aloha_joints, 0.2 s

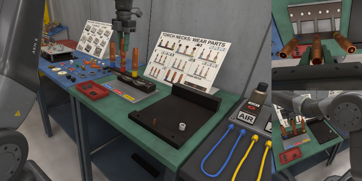R joints -21 40 50 0 90 29, 641 159 222, 0 0 -100, -13 -99 0, 28. Torso joints 413. Base. Camera 56 -346 390, 73 52 -45, 60 -80 5
[-0.375, 0.699, 0.879, 0.001, 1.566, 0.505, 0.26, 0.413, 0.000, 0.000, 0.000]

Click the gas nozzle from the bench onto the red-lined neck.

[-0.374, 0.706, 0.911, 0.001, 1.527, 0.504, 0.00, 0.413, 0.000, 0.000, 0.000]
